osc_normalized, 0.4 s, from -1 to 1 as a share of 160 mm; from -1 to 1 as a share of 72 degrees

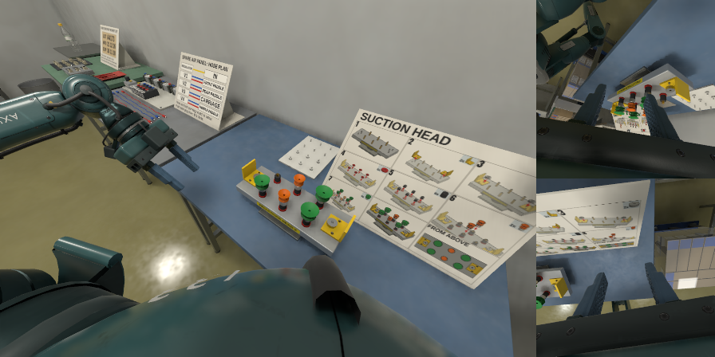R 390 -401 1161, 0 0 -100, -30 -95 0, 54. L 342 282 1044, 0 -61 -80, 100 1 0, 54. Base. Head 15 46. Camera 108 20 1339, 67 18 -72, 26 -97 0

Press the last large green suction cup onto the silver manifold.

[0.000, 0.000, 0.000, 0.000, 0.000, 0.000, 0.01, 0.000, 0.003, 0.000, 0.000, 0.000, 0.000, 0.01, 0.044, -0.108, 0.067, 0.000, 0.000]
